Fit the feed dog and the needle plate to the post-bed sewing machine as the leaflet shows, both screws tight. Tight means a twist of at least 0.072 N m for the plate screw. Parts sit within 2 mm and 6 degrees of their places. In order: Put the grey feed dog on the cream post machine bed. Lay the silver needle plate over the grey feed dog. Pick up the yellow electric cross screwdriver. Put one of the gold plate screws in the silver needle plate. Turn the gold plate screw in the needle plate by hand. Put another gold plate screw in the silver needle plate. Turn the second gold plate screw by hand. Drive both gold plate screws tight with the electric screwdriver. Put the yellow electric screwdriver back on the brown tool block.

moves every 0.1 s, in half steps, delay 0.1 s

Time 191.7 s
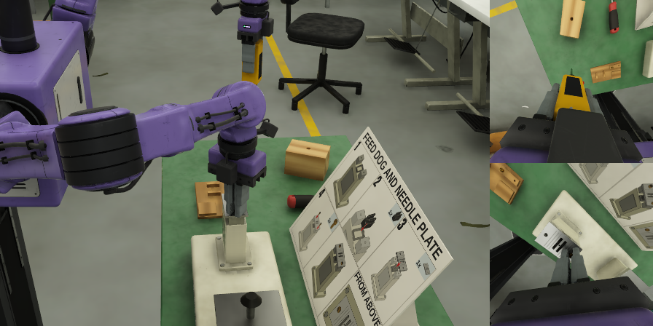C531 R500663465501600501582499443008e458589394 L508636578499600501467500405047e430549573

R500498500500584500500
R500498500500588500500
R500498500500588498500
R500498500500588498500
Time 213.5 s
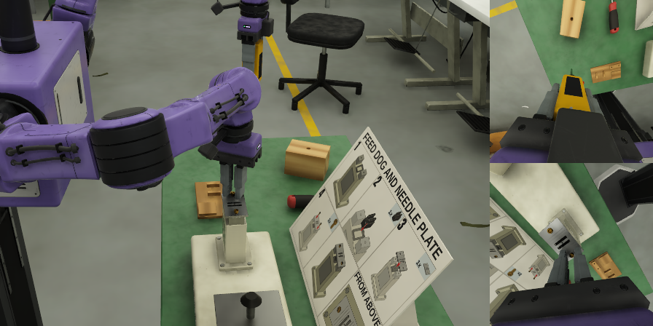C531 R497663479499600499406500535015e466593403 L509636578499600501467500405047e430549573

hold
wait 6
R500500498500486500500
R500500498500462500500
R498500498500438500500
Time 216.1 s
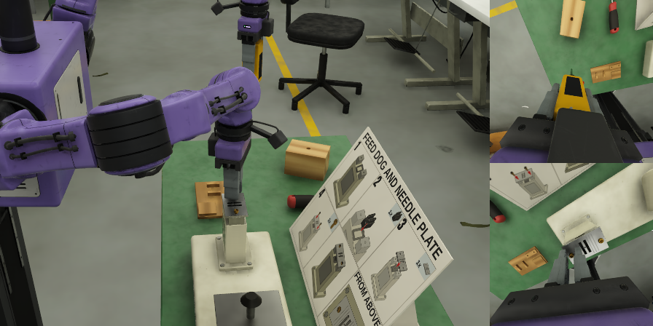C531 R498663479502600499490499401015e465589404 L509636578499600501467500405047e430549573

R498500498500412500500
R498500500500414500500
R500500500500414500500
R500498500500414500500
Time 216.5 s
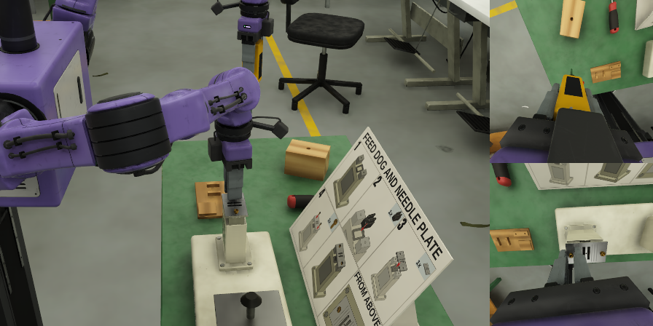C531 R498663479502600500536499407015e464588404 L509636578499600501467500405047e430549573

R500498500500412500500
R498498500500412500500
R498500500500412500500
R498500500500412500500
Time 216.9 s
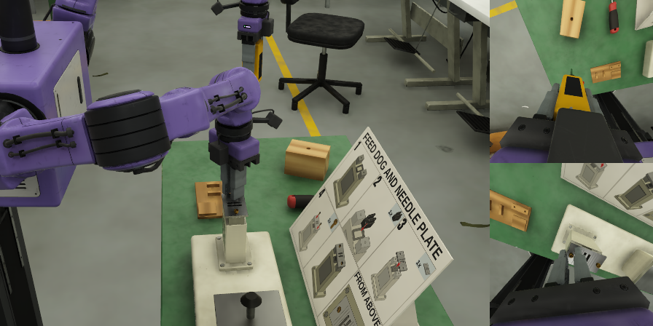C531 R498663479502600501574499432015e464588404 L509636578499600501467500405047e430549573

R500500500500426500500
R500500500500450500500
hold
hold
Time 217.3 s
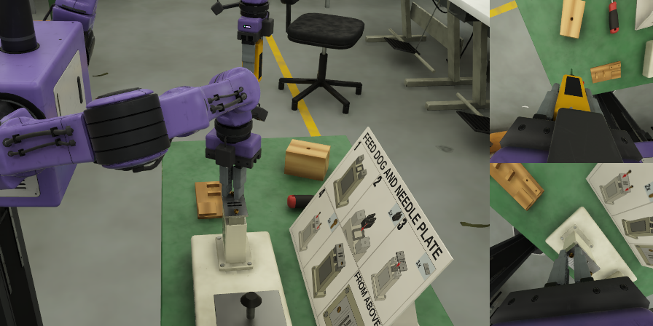C531 R498663480501600501594499465015e464587405 L509636578499600501467500405047e430549573

hold
hold
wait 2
R500498498500500500497
hold
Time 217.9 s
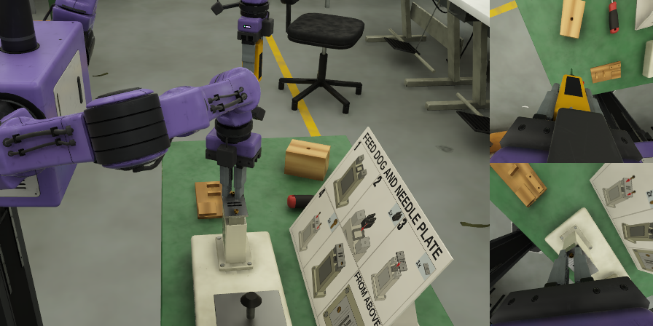C531 R498663480501600501594499466014e464587405 L509636578499600501467500405047e430549573

R500498500500500500497
R498500500500500500497
hold
R500500500500500500497
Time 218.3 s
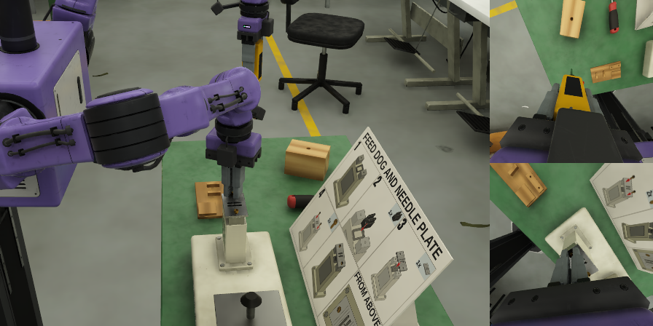C531 R498663480501600501594499466009e464587405 L508636578499600501467500405047e430549573

hold
hold
hold
hold
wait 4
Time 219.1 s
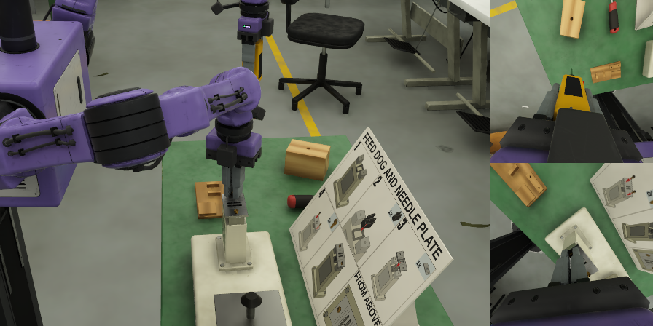C531 R498663480501600501594499466008e464587405 L508636578499600501467500405047e430549573

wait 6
R500500500500518498500
R500500500500550498500
R500500500500582500500
R500500500500602500500
R500500498500610500500
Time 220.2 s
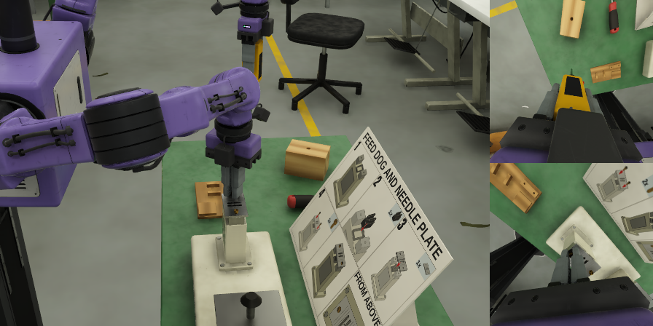C531 R498663479501600501578499437008e464588405 L508636578499600501467500405047e430549573

R500500498500612500500
R500500498500612500500
R500500500500612500500
R498500500500612500500
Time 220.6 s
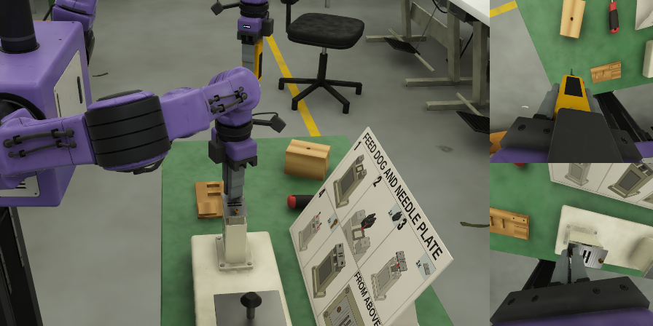C531 R498663479502600500537499407008e464588404 L508636578499600501467500405047e430549573

R498500500500614500500
R498500500500614500500
R498500500500614500500
R498500500500612500500
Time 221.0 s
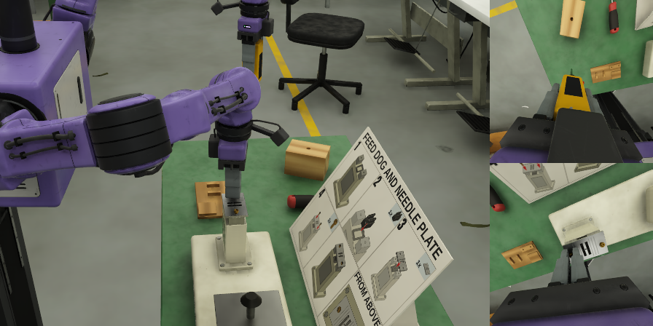C531 R498663479501600499478499403008e465589404 L509636578499600501467500405047e430549573

R498498500500612500500
R498498500500612500500
R500498500502614500500
R500498500502614500500
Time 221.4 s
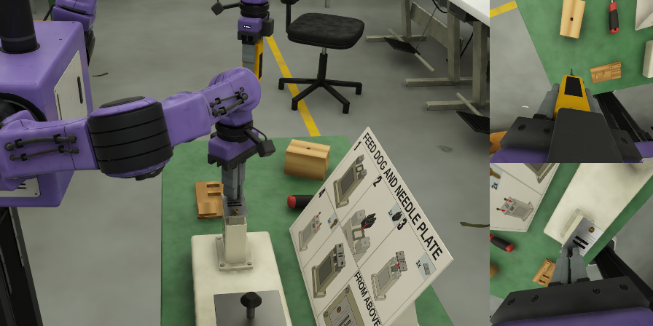C531 R498663479500600498422499438008e465590404 L509636578499600501467500405047e430549573

R500498500500614500500
R500498500500612500500
R500498500500612500500
R500498500500612500500
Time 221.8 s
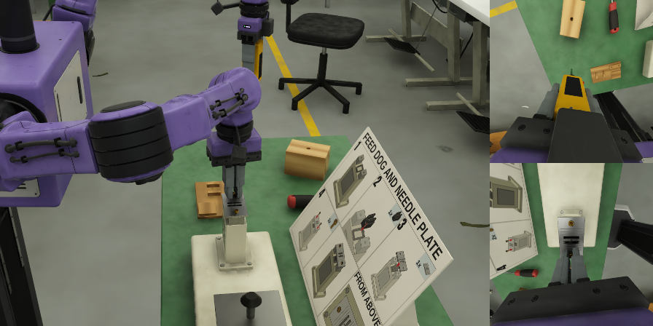C531 R497663479500600499401499485008e465592403 L509636578499600501467500405047e430549573

R500498500500594500500
R498500500500564500500
hold
hold
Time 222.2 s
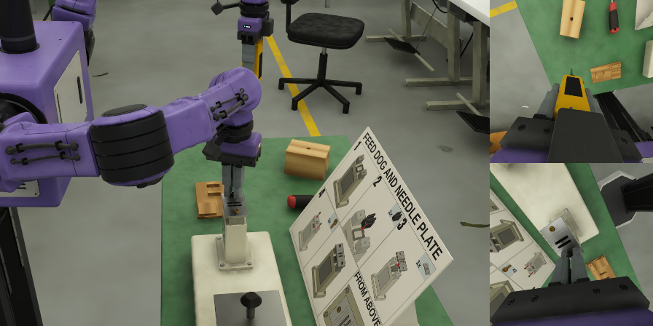C531 R497663479499600499406500533008e465592403 L508636578499600501467500405047e430549573

hold
hold
hold
R500500500500500500507
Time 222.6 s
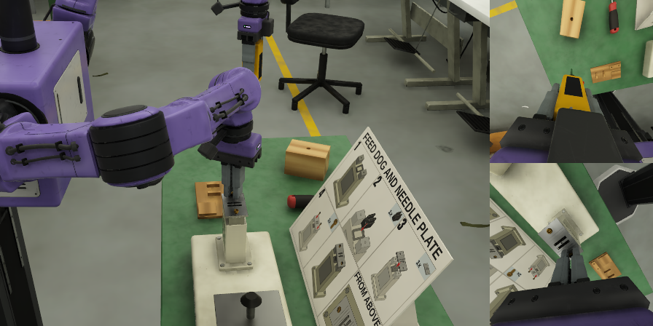C531 R497663479499600499406500535008e465593403 L509636578499600501467500405047e430549573

hold
hold
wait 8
R498498500500486500500
R498498500500462500500
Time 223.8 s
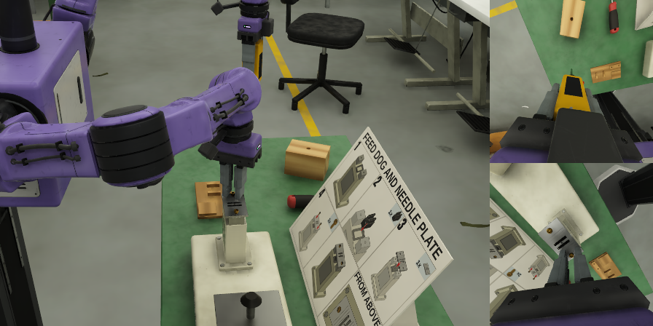C531 R497663479499600499406500535015e466593403 L509636578499600501467500405047e430549573

R498498500500438500500
R498500498500422500500
R498500498500414500500
R500500498500412500500
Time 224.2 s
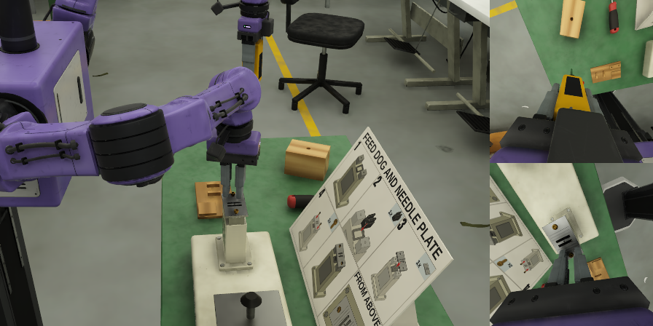C531 R497663479499600499400500505015e465592403 L509636578499600501467500405047e430549573

R500500500500412500500
R500500500500412500500
R500500500500412498500
R500498500500412498500
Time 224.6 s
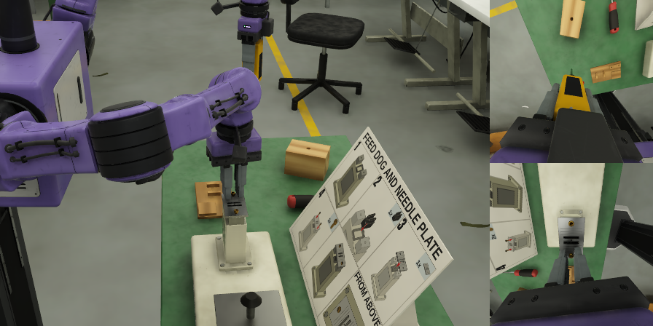C531 R497663479500600499409499459015e465591404 L509636578499600501467500405047e430549573

R498500500500414500500
R498500500498414500500
R500500500498414500500
R500500500500412500500
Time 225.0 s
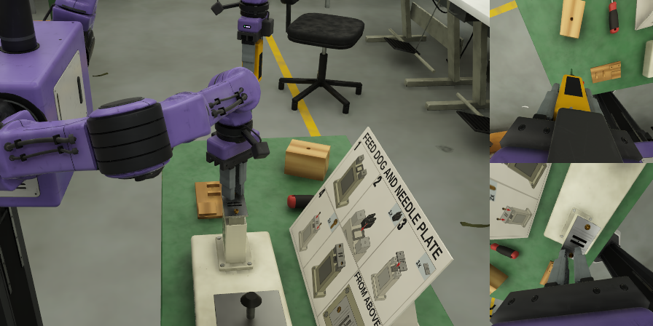C531 R498663479501600499436499423015e465590404 L509636578499600501467500405047e430549573

R500498500500412500500
R500498500500412500500
R500498498500412500500
R500500498500412500500
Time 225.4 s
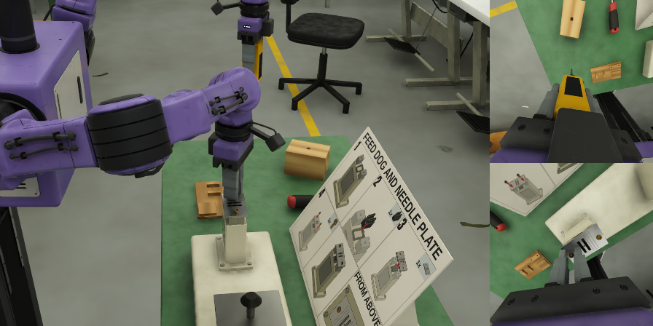C531 R498663479501600499478499402015e465589404 L509636578499600501467500405047e430549573

R500500500500412500500
R500500500500412500500
R498500500500414500500
R498500500500414500500
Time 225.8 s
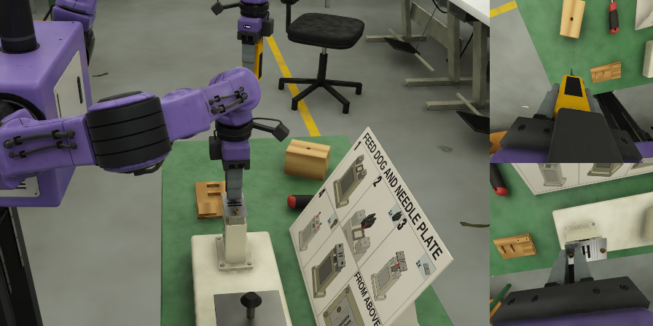C531 R498663479502600500524499403015e464588404 L509636578499600501467500405047e430549573

R498500500500412500500
R498498500500412500500
R500498500500412498500
R500498500500412498500
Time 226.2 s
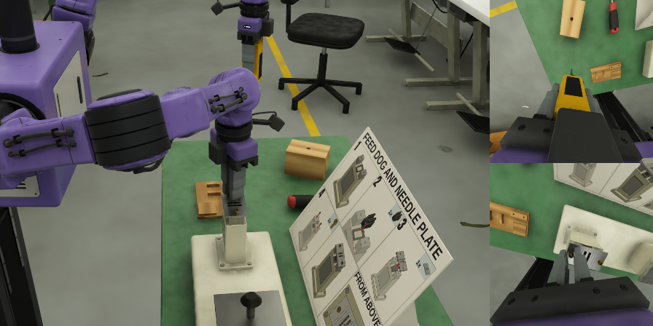C531 R498663479502600500565499424015e464587405 L509636578499600501467500405047e430549573

R500500500500412500500
R500500500500426500500
R500500500500452500500
hold
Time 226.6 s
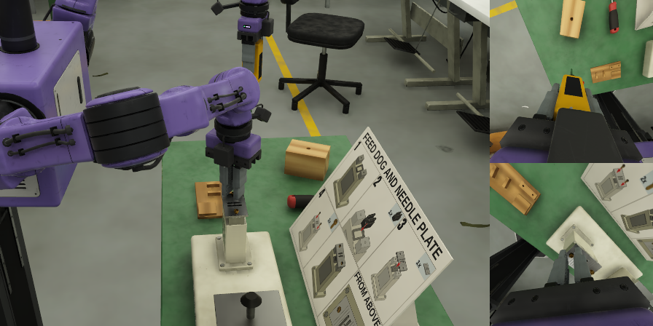C531 R498663480502600501591499459015e464587405 L509636578499600501467500405047e430549573

hold
R498500498
hold
hold
hold
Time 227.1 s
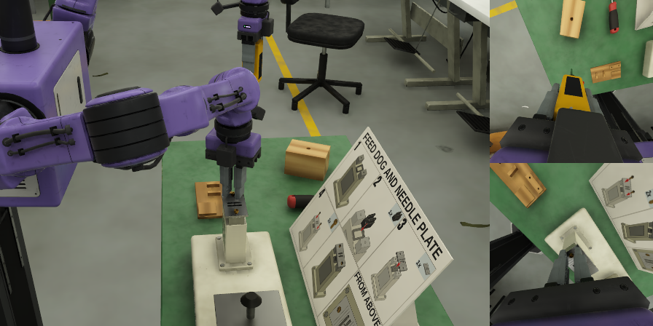C531 R498663479502600501594499465015e464587404 L509636578499600501467500405047e430549573

R500500500500500500497
hold
R500500500500500500497
hold
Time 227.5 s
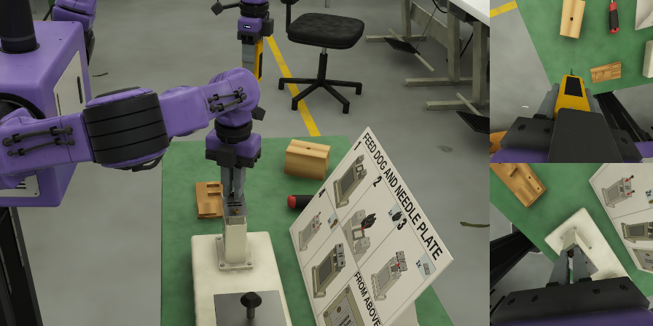C531 R498663480502600501594499465009e464587405 L508636578499600501467500405047e430549573

R500498498500500500497
hold
hold
hold
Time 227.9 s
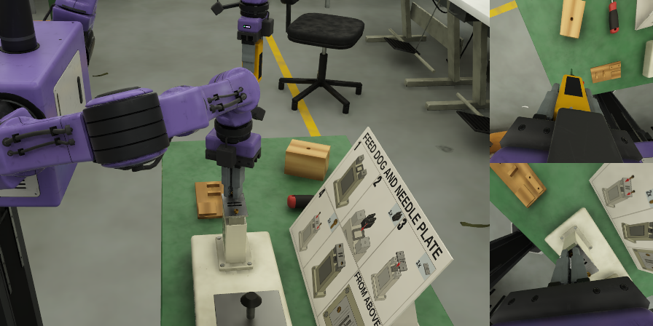C531 R498663479502600501594499465008e464587404 L508636578499600501467500405047e430549573

R500500500
hold
hold
hold
hold
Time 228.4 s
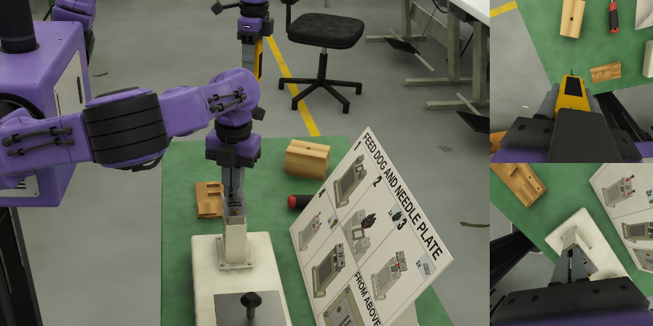C531 R498663479502600501594499465008e464587405 L508636578499600501467500405047e430549573

hold
hold
hold
hold
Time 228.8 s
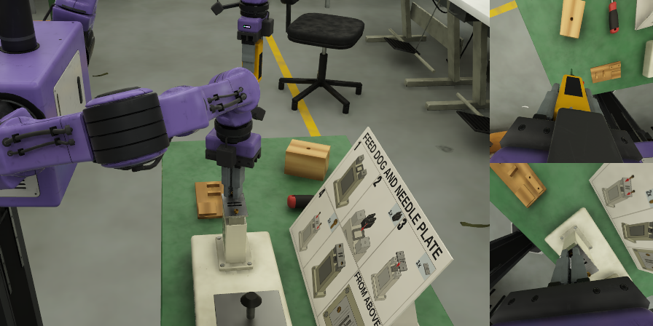C531 R498663479502600501594499465008e464587405 L508636578499600501467500405047e430549573

R500500500500516500500
R500500500500544500500
R500500500500570500500
R500500500500588500500
R500500500500596500500
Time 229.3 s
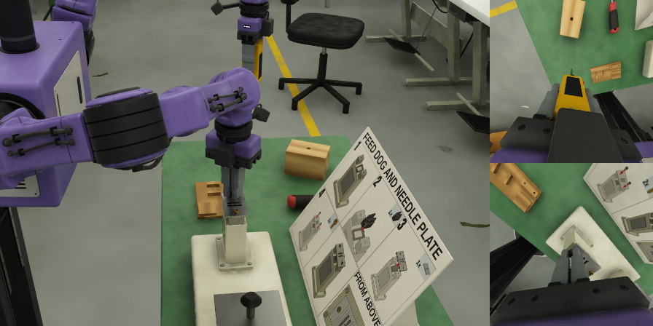C531 R498663479502600501584499445008e464587405 L508636578499600501467500405047e430549573

R500500500500598500500
R498500498500598500500
R498500498500598500500
R498500498500598500500
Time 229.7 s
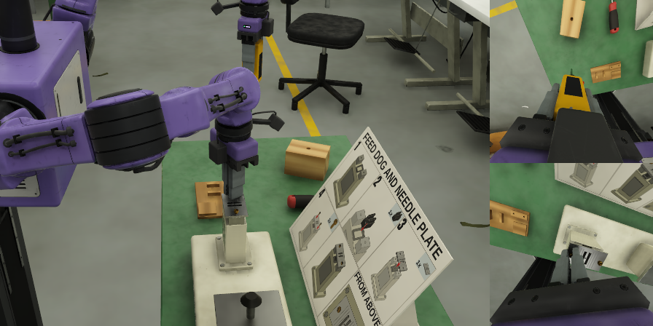C531 R498663479502600500540499408008e464588405 L509636578499600501467500405047e430549573

R498500500500598500500
R500500500500598500500
R500500500500600500500
R500500500500584500500
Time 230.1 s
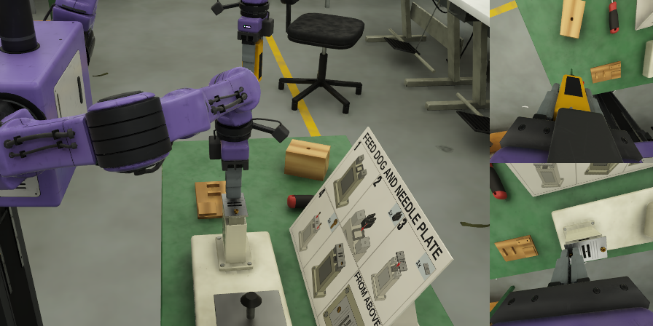C531 R498663479502600499489499401008e465589404 L509636578499600501467500405047e430549573

R500500500500556500500
hold
hold
hold
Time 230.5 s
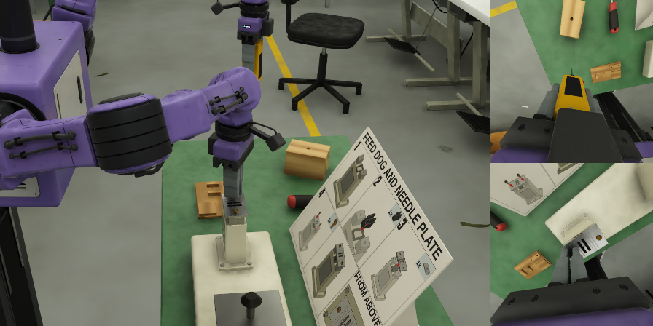C531 R498663479501600499465499406008e465589404 L508636578499600501467500406047e430549573

hold
hold
R500500500500500498507
hold
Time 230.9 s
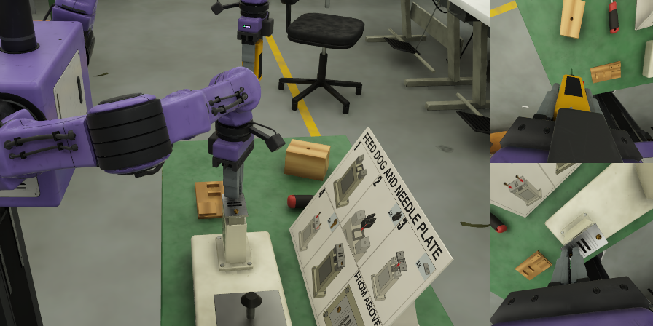C531 R498663479501600499465499406015e465589404 L508636578499600501467500405047e430549573

hold
R498498500500500500500
hold
hold
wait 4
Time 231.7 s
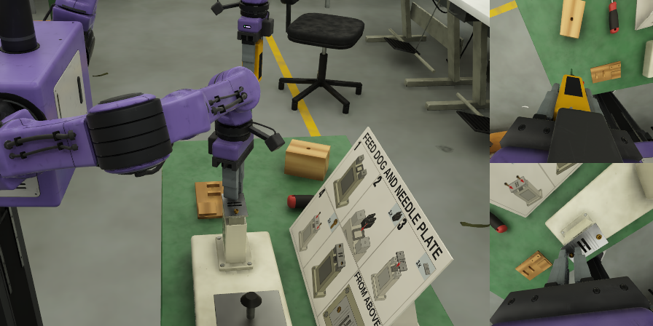C531 R498663479502600499465499406015e465589404 L509636578499600501467500405047e430549573

hold
R498486500
R498470498502500502500 L498496498
R498450492 L499490490
R501436484 L497480476
R504426466 L494468460
